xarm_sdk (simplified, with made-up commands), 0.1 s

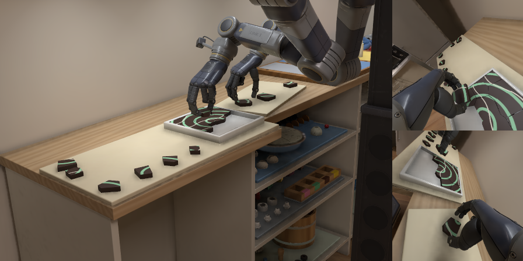R 483 -217 45, 1 2 -100, 42 91 2, 55, tips 15 12 124, 24 82 126, 7 82 126, -10 40 66, -21 39 60. L 404 81 88, 0 2 -100, -4 -100 -2, 39, tips 15 -18 124, 24 -72 125, 7 -72 126, -10 -42 56, -22 -42 51. Base. Camera -543 1140 532, 64 -69 -34, -74 -67 -4
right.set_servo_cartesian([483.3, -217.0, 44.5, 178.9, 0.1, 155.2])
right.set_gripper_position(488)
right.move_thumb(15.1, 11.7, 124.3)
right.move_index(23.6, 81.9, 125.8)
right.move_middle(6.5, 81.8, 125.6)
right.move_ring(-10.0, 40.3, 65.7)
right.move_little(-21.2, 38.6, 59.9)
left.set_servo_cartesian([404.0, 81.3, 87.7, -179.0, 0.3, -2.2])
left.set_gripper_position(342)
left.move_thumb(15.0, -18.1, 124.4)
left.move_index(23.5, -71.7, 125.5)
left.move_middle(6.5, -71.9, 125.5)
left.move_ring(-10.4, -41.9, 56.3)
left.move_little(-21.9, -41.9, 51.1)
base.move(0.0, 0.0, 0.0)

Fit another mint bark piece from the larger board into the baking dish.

right.set_servo_cartesian([483.4, -216.7, 44.6, 178.9, 0.2, 155.2])
right.set_gripper_position(490)
right.move_thumb(15.2, 11.1, 124.3)
right.move_index(23.6, 81.7, 125.8)
right.move_middle(6.5, 82.2, 125.5)
right.move_ring(-9.8, 40.3, 66.2)
right.move_little(-21.0, 38.6, 60.0)
left.set_servo_cartesian([405.4, 65.2, 89.3, -179.4, 0.3, -10.2])
left.set_gripper_position(211)
left.move_thumb(16.1, -27.3, 122.5)
left.move_index(23.3, -67.6, 125.2)
left.move_middle(6.3, -67.6, 124.5)
left.move_ring(-10.6, -42.2, 56.1)
left.move_little(-21.5, -41.9, 50.9)
base.move(-0.2, 0.0, 0.0)
